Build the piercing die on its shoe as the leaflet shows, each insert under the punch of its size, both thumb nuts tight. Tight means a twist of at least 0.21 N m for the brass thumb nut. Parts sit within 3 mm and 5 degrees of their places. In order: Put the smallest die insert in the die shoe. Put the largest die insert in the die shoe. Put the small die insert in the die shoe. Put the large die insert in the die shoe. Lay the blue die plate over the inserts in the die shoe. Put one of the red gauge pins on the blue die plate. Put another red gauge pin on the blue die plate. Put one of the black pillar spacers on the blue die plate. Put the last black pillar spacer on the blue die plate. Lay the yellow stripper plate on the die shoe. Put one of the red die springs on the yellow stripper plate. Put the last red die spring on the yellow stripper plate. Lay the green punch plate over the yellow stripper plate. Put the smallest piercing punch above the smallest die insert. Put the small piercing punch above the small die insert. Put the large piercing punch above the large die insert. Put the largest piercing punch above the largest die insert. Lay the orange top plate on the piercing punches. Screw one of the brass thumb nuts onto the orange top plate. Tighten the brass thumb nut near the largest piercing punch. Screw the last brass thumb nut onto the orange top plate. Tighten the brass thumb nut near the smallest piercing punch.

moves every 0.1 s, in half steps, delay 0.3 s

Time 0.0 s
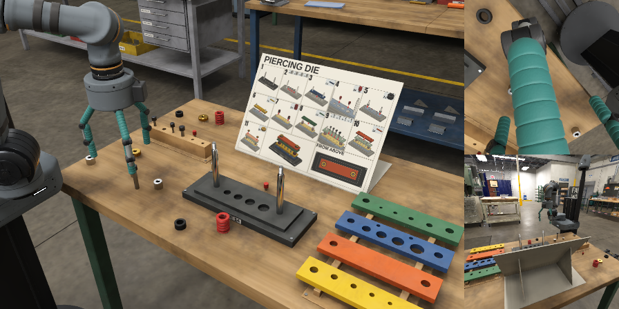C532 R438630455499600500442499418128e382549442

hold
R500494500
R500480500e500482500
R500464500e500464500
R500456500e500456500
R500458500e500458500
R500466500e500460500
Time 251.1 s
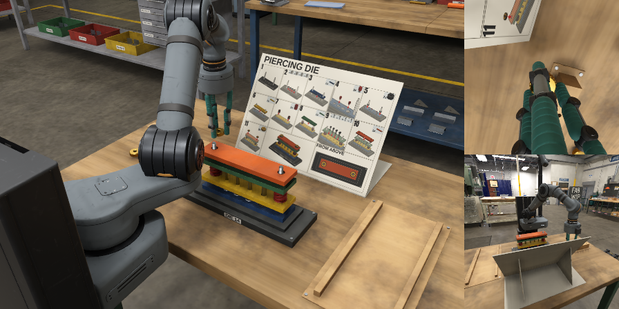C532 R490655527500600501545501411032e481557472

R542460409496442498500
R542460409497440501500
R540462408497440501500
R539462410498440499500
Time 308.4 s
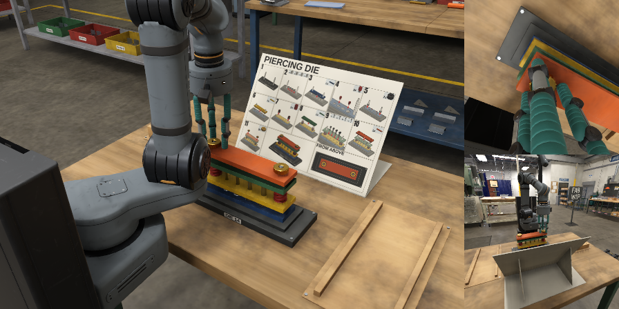C532 R489633473500600500573500569040e475537420

R500498500500406500500
R500500500500430500460
hold
R500500500500506500500
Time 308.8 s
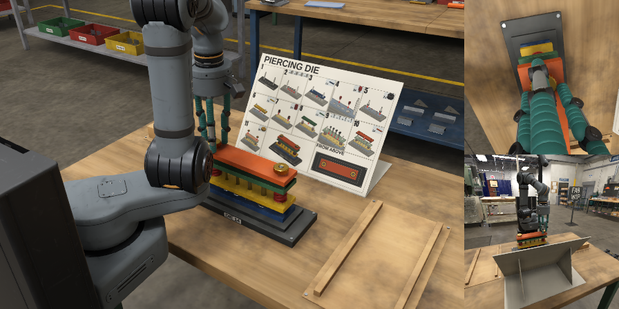C532 R489632473500600500497500600040e477537419

R500500500500552500500
R501500498500590500500
R501500498499608502500
R501500498499612502500
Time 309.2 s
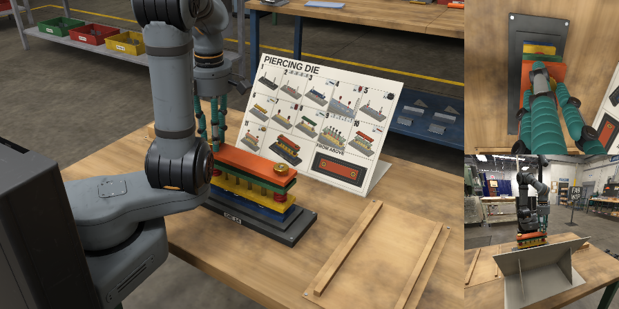C532 R489633473500600500483500599033e478537419

R501500498499610502500
R501500498499610502500
R501500498499610502500
R501500498498610504500
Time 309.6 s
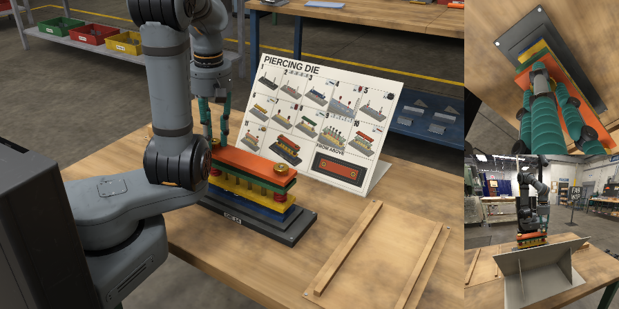C532 R489633473500600500559500581032e476537420

R501500498498610504500
R501500498499610502500
R501500498499608502500e492500499
R501500498499610502500
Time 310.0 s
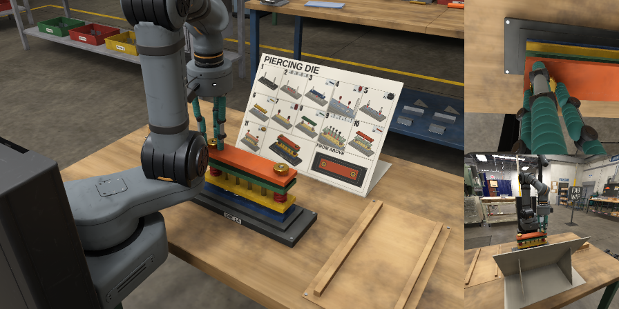C532 R489633473499600500599501512032e474537421

R501500498499610502500
R501500498499610502500
R501500498499610502500
R501500498499610502500
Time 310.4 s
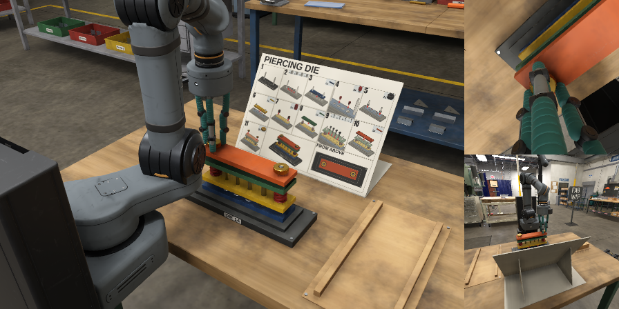C532 R489633473499600500576501435032e471537421

R501500498499610502500
R503500499499610502500
R503500499499610502500
R503500497499608502500
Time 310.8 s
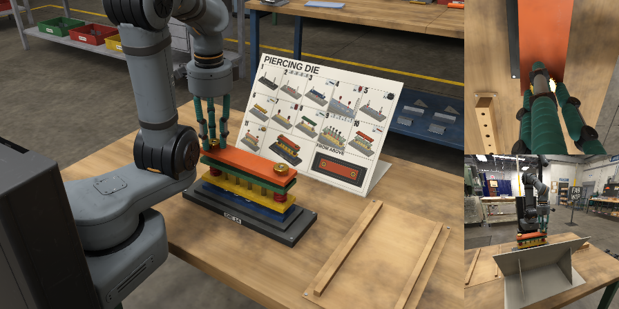C532 R489633473499600501504501400032e467537423

R503500497499608502500
R503500497499610502500e481500509
R503500497499610502500
R503500497499610502500
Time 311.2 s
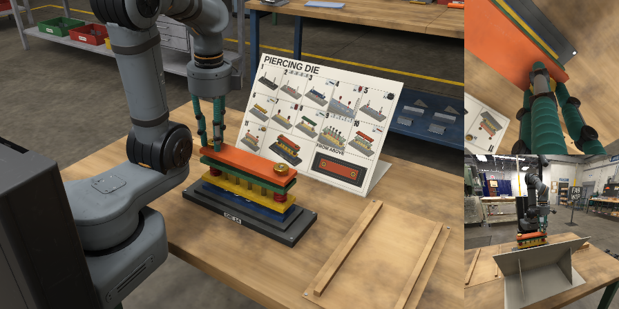C532 R489633473499600501429500429032e461537425

R503500497499610502500
R503500497500606500500
R503500497498592499500
R503500497497572501500
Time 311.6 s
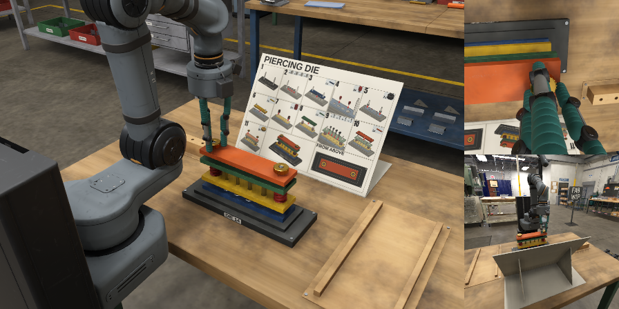C532 R488633473499600501400499504032e457537428

R503500497497540501500
hold
R503500497500502500500
hold
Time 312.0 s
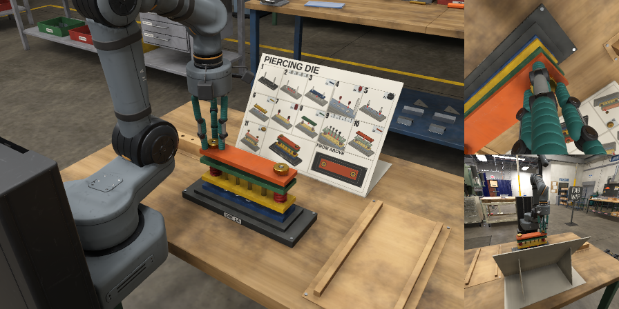C532 R488633474500600501421499561032e452537432

hold
R501500498500500500500
hold
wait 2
R500500500500500500500
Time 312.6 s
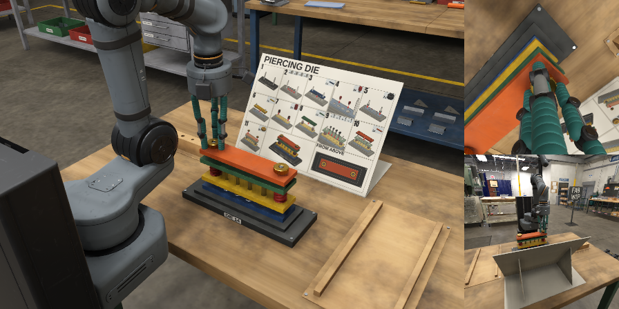C532 R488633474499600501423499564032e452537432

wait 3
R501500498500496500515
R501500498500484500508
R503500497501466498500
R503500499501432498500
R502500501501400498500
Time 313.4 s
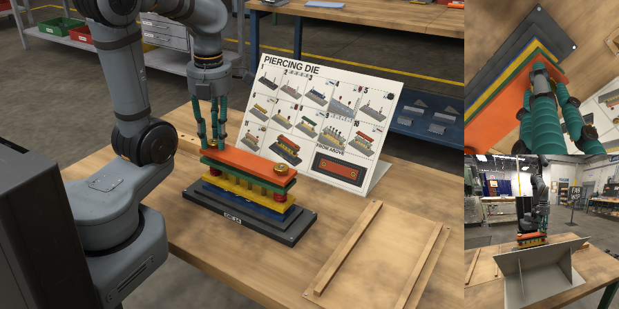C532 R488633473499600501422499563034e452537432

R500500500500386500500
R500500500500384500500
R500500500501384498500
R500500500501384498500
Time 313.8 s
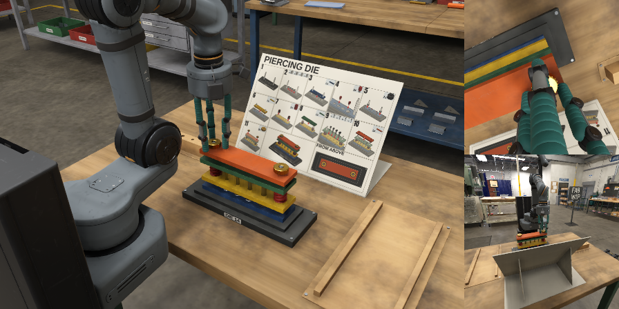C532 R489633473500600501402500520040e454537430

R500498500500384500500
R500498500500382500500e534500481
R500500500502382501500
R500502500502384501500
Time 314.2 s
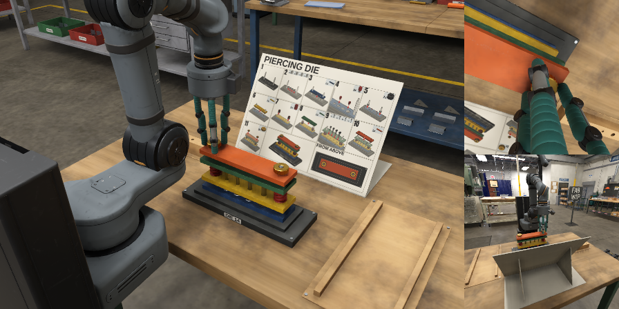C532 R489633473500600501422500437040e459537426

R500500500502384501500
R499500502501384498500
R500500500501384498500
R500500500500384500500
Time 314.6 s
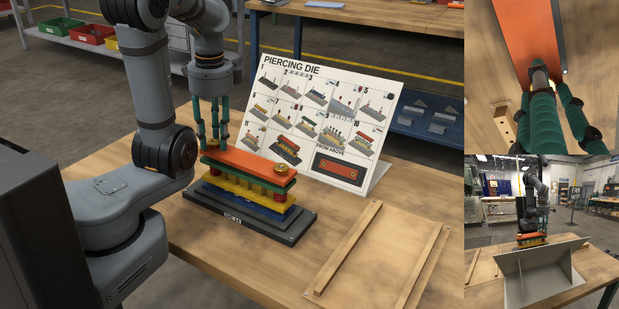C532 R489633473499600500499500400040e466537423

R500500500500384500500
R500500500500382500500
R500500500500382500500
R500500500502384501500
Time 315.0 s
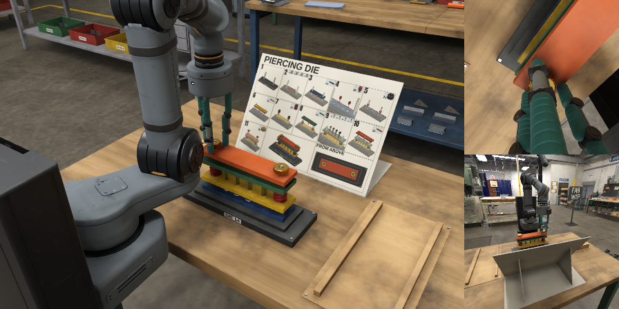C532 R489633473499600500577500436040e470537422

R500500500503384499500
R500500500501382498500
R500500500501382498500
R500500500500384500500
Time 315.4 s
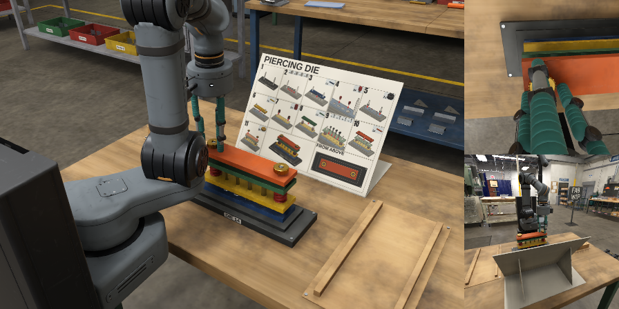C532 R489633473499600500598501518040e474537421

R500500500501384498500
R500500500501386498500
R500500500501404498500
R500500500500430500460
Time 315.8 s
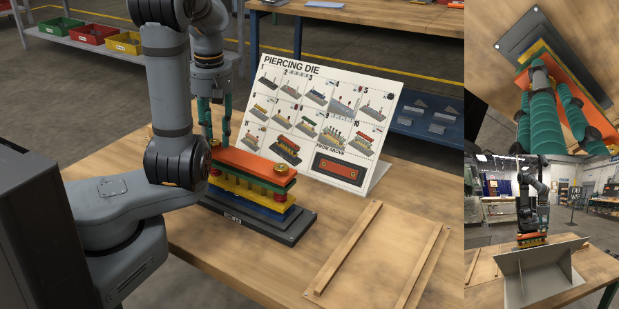C532 R489633473500600500548500588040e476537420

hold
R500500500500506500500
R500500500500554500500
R501500498499590502500
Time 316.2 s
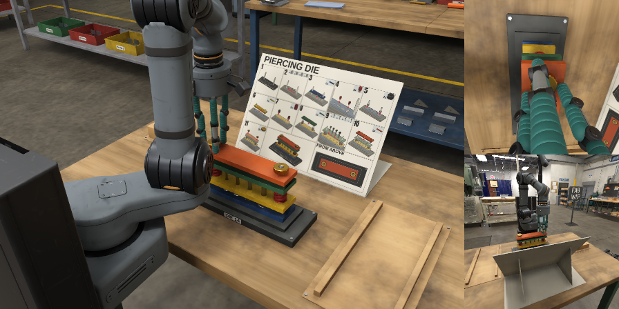C532 R489633473500600500479500598040e478537419

R501500498499608502500
R501500498499610502500
R501500498499610502500
R501500498499610502500
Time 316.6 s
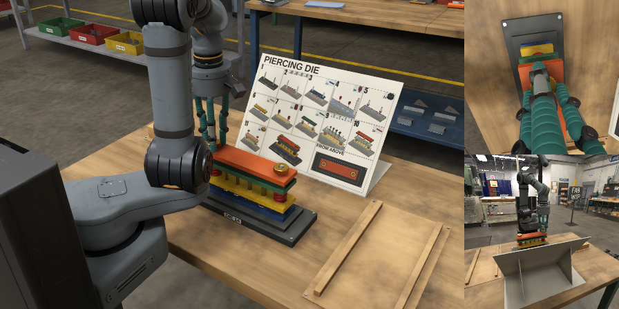C532 R489633473500600500512500599032e477537419

R501500498498610504500
R501500498498610504500
R501500498499610502500
R501500498500612500500
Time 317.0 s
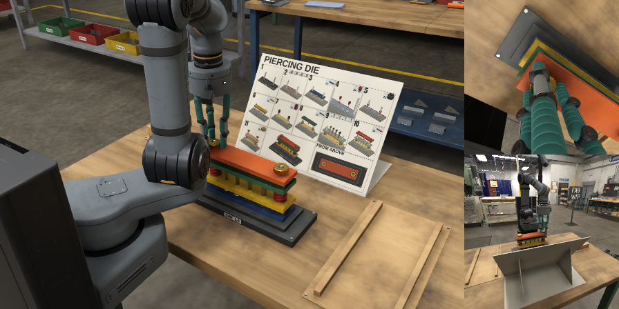C532 R489633473500600500581500559032e475537420

R501500498499610502500
R503500499499610502500e490500502
R503500499499610502500
R501500498499610502500
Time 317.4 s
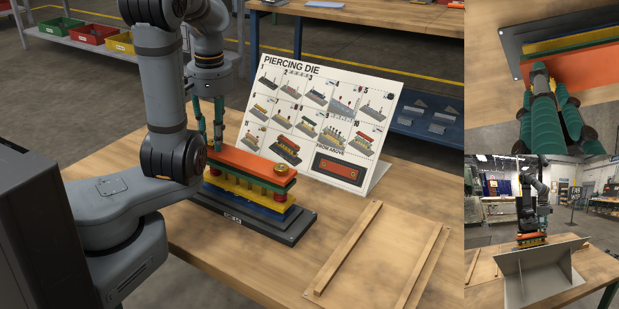C532 R489633473499600500598501480032e472537421

R501500498499610502500
R503500499499610502500
R503500497499610502500
R503500497499610502500
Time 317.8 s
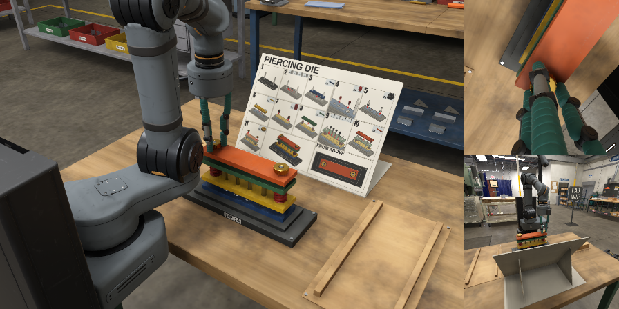C532 R489633473499600501552501415032e469537422

R503500497499610502500
R503500497499612502500
R503500497499612502500e479500513
R503500497497610501500
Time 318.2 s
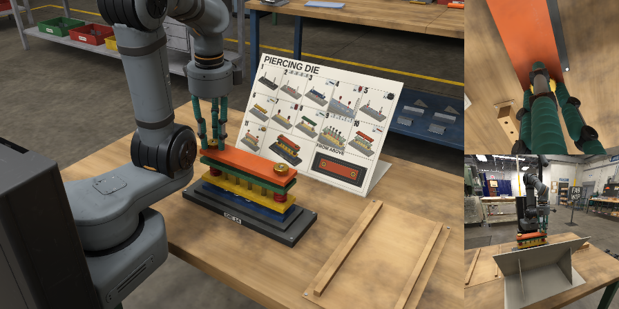C532 R489633473499600501473501404032e464537424

R503500497497610501500
R503500497499610502500
R503500497499610502500
R503500497497608501500
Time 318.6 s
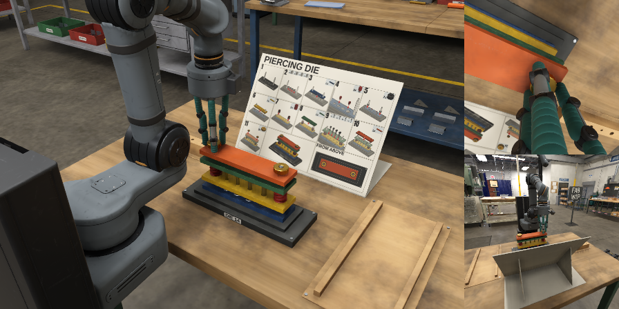C532 R489633473499600501411500455032e459537427

R503500497497592501500
R503500497498572499500
R503500497498542499500
hold
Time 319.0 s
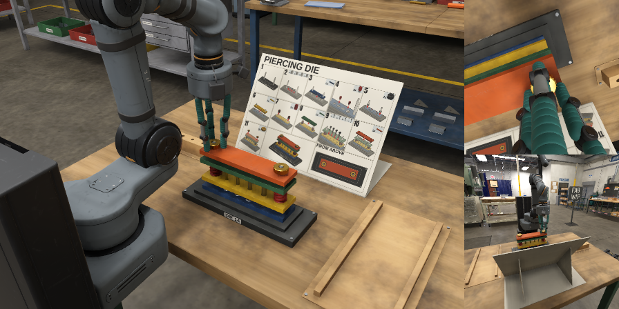C532 R489633473499600501406499534032e453537431

hold
R501500498500500500500
hold
hold
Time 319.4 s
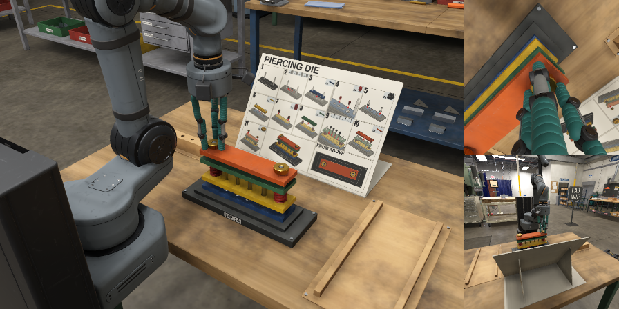C532 R488633474500600501423499564032e451537433

hold
R503500497498486499515
R503500497498466499508e498500506
R503500497500430500500
R500500500500400500500
R500500500501386498500
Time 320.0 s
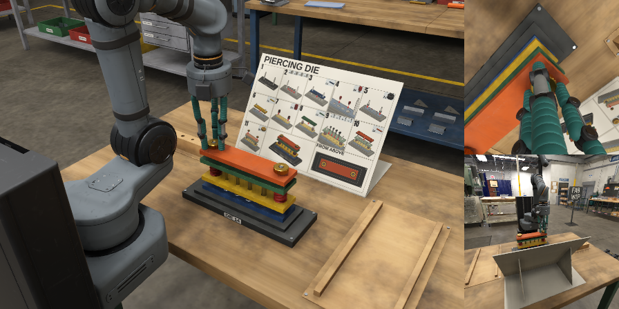C532 R489633473500600501421499561033e451537433

R500500500501384498500
R499500502501392498500
R499500502500400500500e530500480
R500500500500398500500
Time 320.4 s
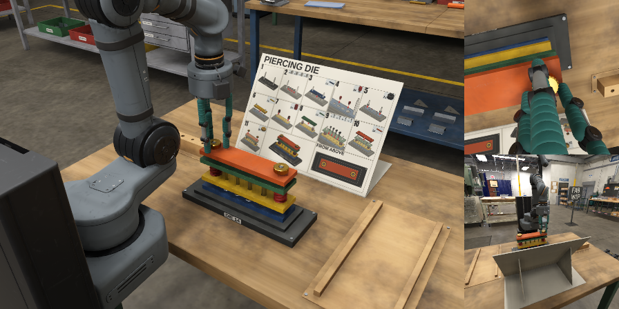C532 R489633473500600501400500499040e453537431

R503500499502390501500
R500500500502384501500
R499500502500384500500
R499500502501384498500
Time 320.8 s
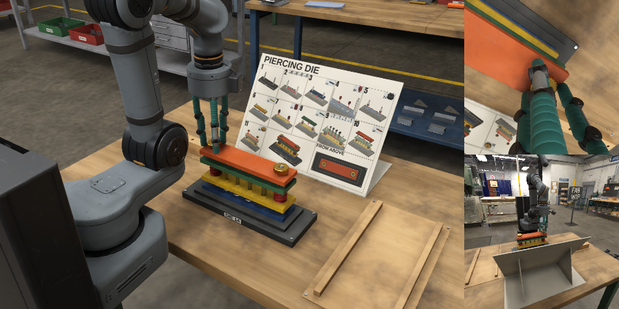C532 R489633473500600500431500428040e459538427

R500500500502384501500
R499500497502384501500
R500500500500384500500
R499500502501384498500
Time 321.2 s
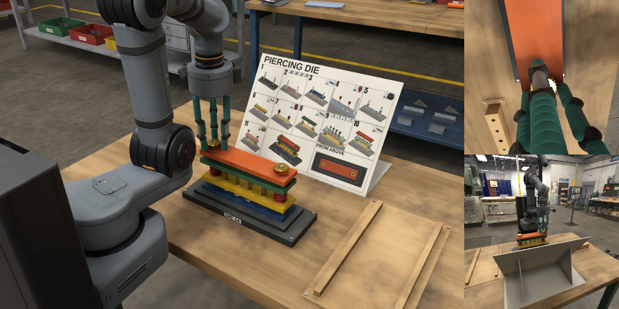C532 R489633473500600500511500401040e464537424

R500500500501382498500
R501500498500382500500
R500500500500384500500
R499500502500384500500
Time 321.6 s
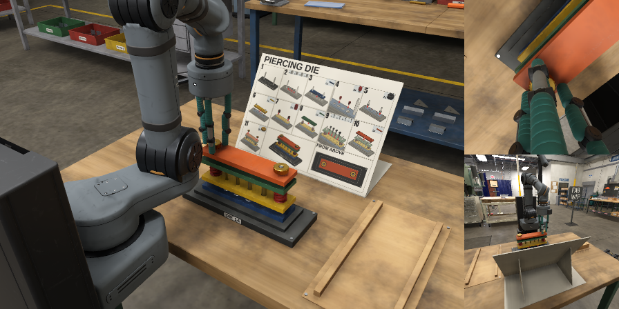C532 R489633473499600500584501445040e469537422

R500500500500384500500
R500500500503384499500
R500500500503384499500
R500500500501384498500
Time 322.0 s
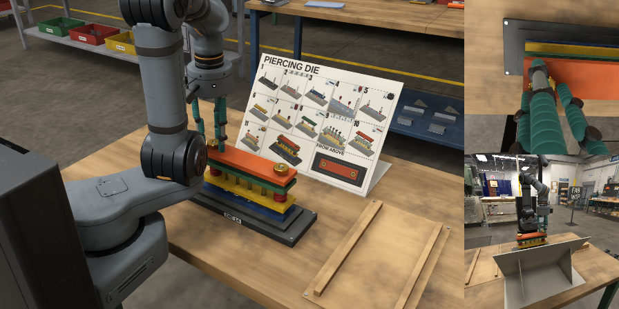C532 R489633473499600500595501530040e473537421

R500500500501384498500
R500500500500396500500
R500500500500416500460
R500500500501452498500
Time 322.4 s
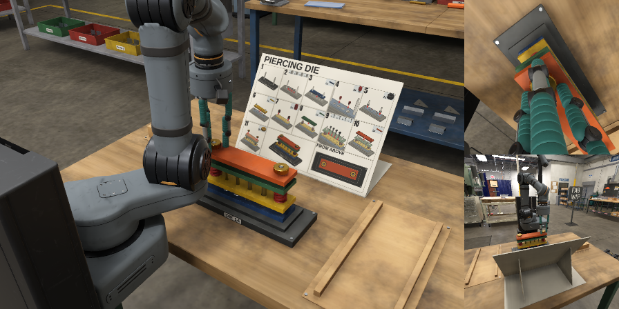C532 R489633473500600500538500592040e476537420

R500500500500490500500
R501500498500536500500
R501500498499580502500
R501500498499606502500
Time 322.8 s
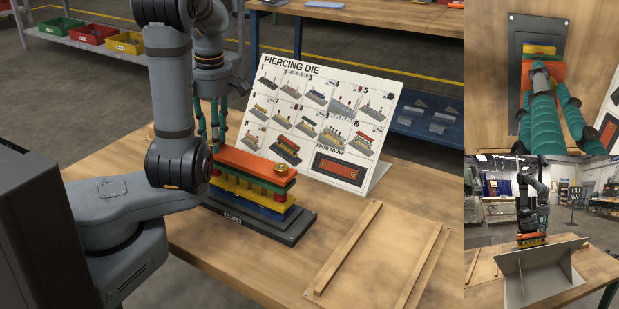C532 R489633473500600501478499598033e477537419

R501500498497616501500
R501500498499616502500
R501500498499614502500
R503500499499614502500
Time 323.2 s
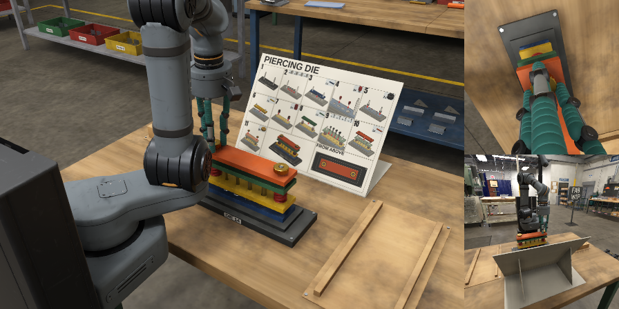C532 R489633473500600500527500596032e476537420

R503498499499614502500
R503498499499614502500
R503498499499616502500
R501498498499616502500
